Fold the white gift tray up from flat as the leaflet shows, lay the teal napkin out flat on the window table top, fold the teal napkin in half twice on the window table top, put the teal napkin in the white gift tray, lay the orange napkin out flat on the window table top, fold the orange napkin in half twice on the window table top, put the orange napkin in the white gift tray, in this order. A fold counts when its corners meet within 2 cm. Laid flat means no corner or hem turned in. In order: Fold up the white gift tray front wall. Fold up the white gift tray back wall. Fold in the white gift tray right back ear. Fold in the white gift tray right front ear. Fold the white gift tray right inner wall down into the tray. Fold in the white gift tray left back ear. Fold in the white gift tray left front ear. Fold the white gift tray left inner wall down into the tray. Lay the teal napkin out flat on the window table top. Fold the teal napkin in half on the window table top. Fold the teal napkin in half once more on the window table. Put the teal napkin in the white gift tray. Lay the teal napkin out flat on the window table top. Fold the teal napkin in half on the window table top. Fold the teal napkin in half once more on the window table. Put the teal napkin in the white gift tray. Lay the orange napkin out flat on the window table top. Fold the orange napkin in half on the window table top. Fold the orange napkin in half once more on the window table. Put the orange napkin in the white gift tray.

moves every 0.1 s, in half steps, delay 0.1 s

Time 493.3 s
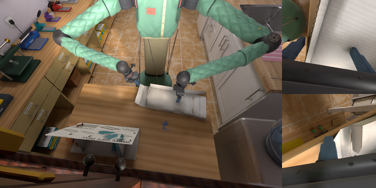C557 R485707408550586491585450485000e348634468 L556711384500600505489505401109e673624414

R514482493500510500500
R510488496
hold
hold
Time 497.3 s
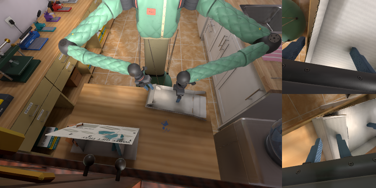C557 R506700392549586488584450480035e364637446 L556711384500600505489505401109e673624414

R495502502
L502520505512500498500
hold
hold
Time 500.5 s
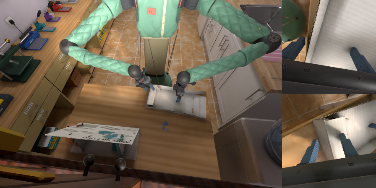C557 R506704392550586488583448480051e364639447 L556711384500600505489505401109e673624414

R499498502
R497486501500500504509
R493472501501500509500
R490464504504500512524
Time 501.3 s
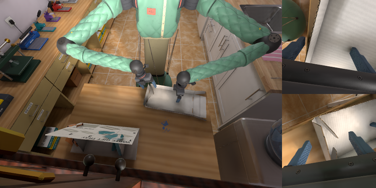C557 R504695393537592491590462478091e366631441 L556711384500600505489505401109e673624414

R512508498504500521500
R510518497505500519500
R504520500503500514500
R497518501501500507500
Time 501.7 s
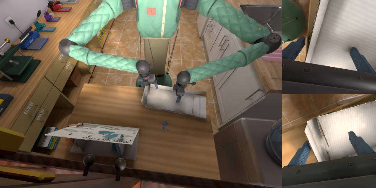C557 R506698392523597495595477477091e374629433 L556711384500600505489505401109e673624414

R488512504
R483504504
R480496507
R477492508
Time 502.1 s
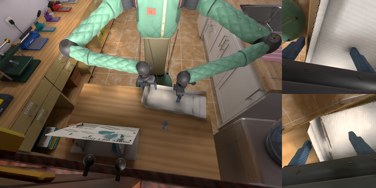C557 R504700393521598495595478477091e374629433 L556711384500600505489504401109e673624414

R477488510
R477488510
R475488509
R477490508
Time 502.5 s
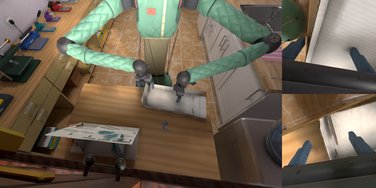C557 R499698395521598495595478477091e370628436 L556711384500600505489504401109e673624414

R485494505
hold
hold
hold
hold
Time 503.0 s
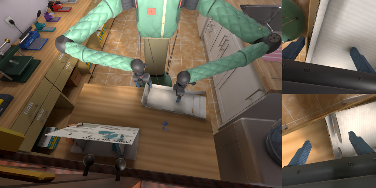C557 R496697395521598495595478477091e367627439 L556711384500600505489505401109e673624414

R500484500499500497495
R496472498499500493483
R487470501497500486500
R478478506495500481488
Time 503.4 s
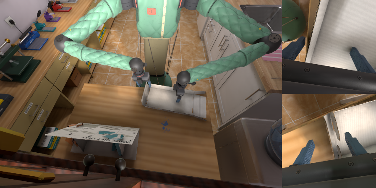C557 R496693395525597494594475477074e366626440 L556711384500600505489504401109e673624414

R468488509494500478500
R467496508495500476489
R467506508494500478500e457506564
R474512507495500481500
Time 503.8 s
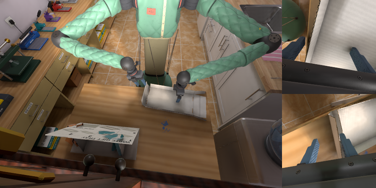C557 R489692396540591490589459479051e356627453 L556711384500600504489504401109e673624414

R488522504497500486500
R502526501498500488500
R518514499
R527502496
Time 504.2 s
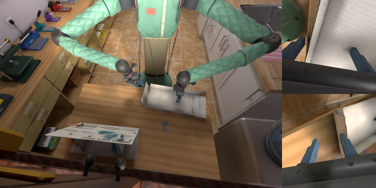C557 R487696397549586488584450480051e351629462 L556711384500600505489505401109e673624414

R528494494
R526494495
R523496496
R523498496
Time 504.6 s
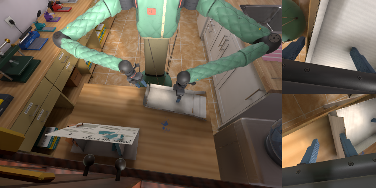C557 R492696396549586488584450480051e353631458 L556711384500600505489505401109e673624414

R523500496
R523502496
R521504496
R519504495
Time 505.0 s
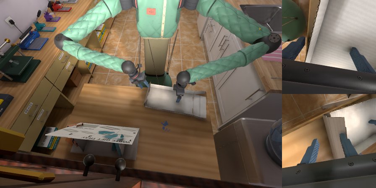C557 R497696395549586488584450480051e357633454 L556711384500600504489504401109e673624414

R517504496
R514506497
R513508499
R512508498e512502487
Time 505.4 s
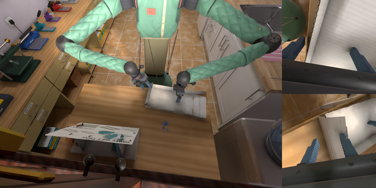C557 R500698393549586488584450480051e359634451 L556711384500600504489504401109e673624414

R511508500
R509506499
R506504500
hold
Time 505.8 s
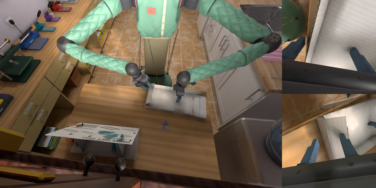C557 R502699393549586488584449480051e361635449 L556711384500600504489504401109e673624414

hold
R501500503500500500494
R501502503500500500490
R504504502
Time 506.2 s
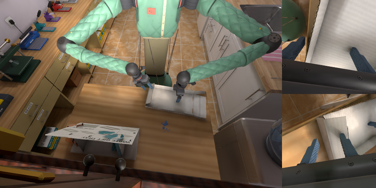C557 R502700393549586488584449480051e361635449 L556711384500600504489504401109e673624414

R504504500500500500486
R507504499
R507506499
R506506500
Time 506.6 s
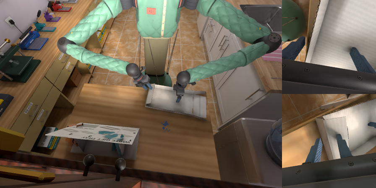C557 R503700393550586488584449480036e362636449 L556711384500600504489504401109e673624414

R504506500
R502504501
hold
hold
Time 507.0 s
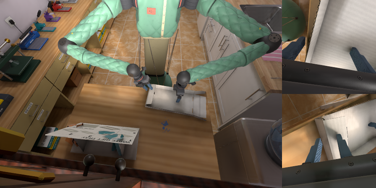C557 R504701393550586488584449480036e362637448 L556711384500600504489504401109e673624414

R500504500500500504495
R502508501
R500510500502500505500
R499512502501500507490
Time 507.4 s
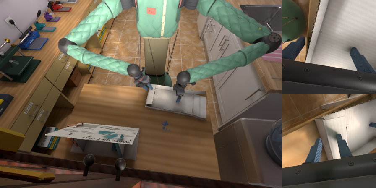C557 R504702393548587488584450480031e363637447 L556711384500600504489504401109e673624414

R497510501501500509496
R499510502503502510500
R499508502
R499504502500500504500
